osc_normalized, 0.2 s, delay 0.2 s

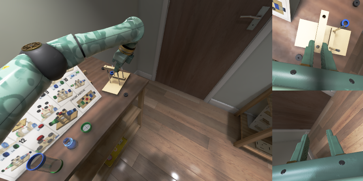R 417 -562 944, 74 -21 -64, -66 -41 -63, 38. L 652 125 902, 12 43 -89, 96 -28 -1, 15. Base. Head 3 48. Camera 214 4 1220, 67 3 -74, 5 -100 0

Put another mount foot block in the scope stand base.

[0.000, 0.000, 0.000, 0.000, 0.000, 0.000, 0.30, 0.003, 0.001, -0.034, -0.020, -0.015, -0.008, 1.00, 0.000, 0.000, 0.000, 0.000, 0.000]
